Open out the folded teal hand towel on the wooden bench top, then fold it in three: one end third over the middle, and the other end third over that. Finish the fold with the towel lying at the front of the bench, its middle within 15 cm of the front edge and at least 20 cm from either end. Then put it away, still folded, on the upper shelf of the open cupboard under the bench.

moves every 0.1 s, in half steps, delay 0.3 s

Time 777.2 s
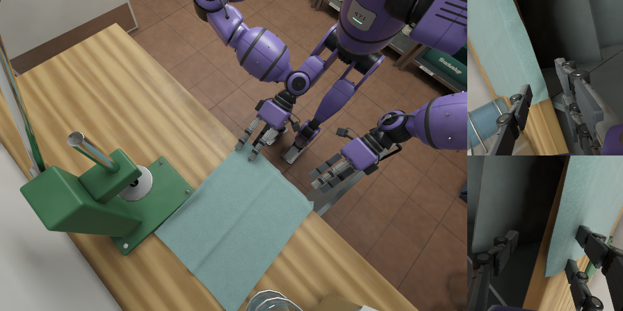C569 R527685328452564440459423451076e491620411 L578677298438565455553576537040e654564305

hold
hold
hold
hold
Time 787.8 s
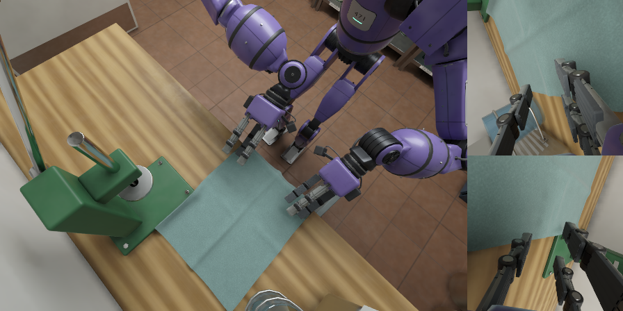C569 R516662317451561438461421453040e488602412 L555662278436561453549579537040e674652317

R540560542e515552487 L542560540
R529548527e513540489 L528548525
R515528513 L513528515
R504510504
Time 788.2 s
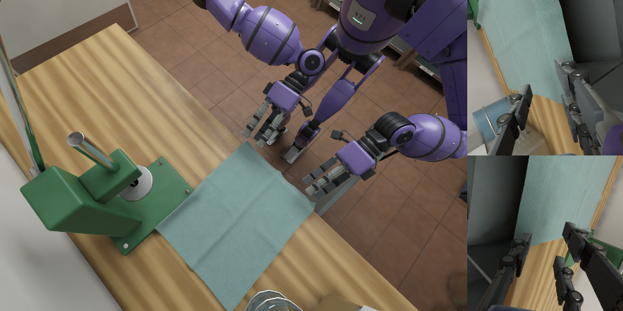C569 R532671333451561438461421452040e490612409 L572671293437561453549579537040e693655332

hold
hold
R504506496494502503510e511462467 L500506496496496504510
R501510494489502509500e528424433 L499510492493494509500e500534538
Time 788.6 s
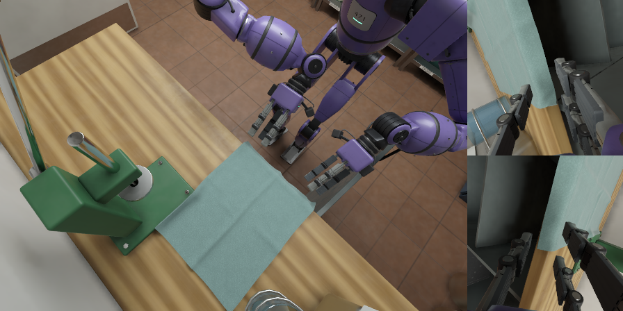C569 R535676336450561438461421452040e491615408 L574676296436561453549579537040e695656335

R499512492489502511500e543416420 L497512490491496511500e485570576
R495512494489504511500e553426423 L497510490489494511500e460602614
R494512497489504511500e558446428 L497510492489494511500e431618647
R491510495489504511500e555464441 L499512492491494511500e406608657
